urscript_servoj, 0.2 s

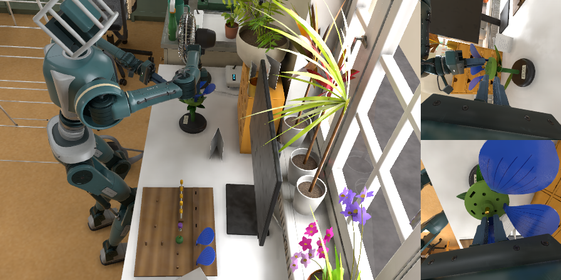R joints 91 3 -99 65 -89 97 -16, 506 -25 941, -6 -26 -96, 98 -20 0, 13. L joints 26 69 -60 128 -145 3 -70, 401 109 946, 54 -80 -24, -14 20 -97, 11. Torso joints 403. Base. Camera -127 -1315 2111, 35 61 -71, 89 -44 6
servoj([1.5926, 0.0505, -1.7329, 1.1430, -1.5556, 1.6902, -0.2808]) # right
rq_move(225) # right
servoj([0.4471, 1.1998, -1.0391, 2.2350, -2.5276, 0.0496, -1.2277]) # left
rq_move(229) # left
set_torso([0.403])
set_base([0.000, 0.000, 0.0000])

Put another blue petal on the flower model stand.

servoj([1.5889, 0.0498, -1.7351, 1.1418, -1.5582, 1.6867, -0.2808]) # right
rq_move(236) # right
set_base([0.000, 0.000, -0.0002])
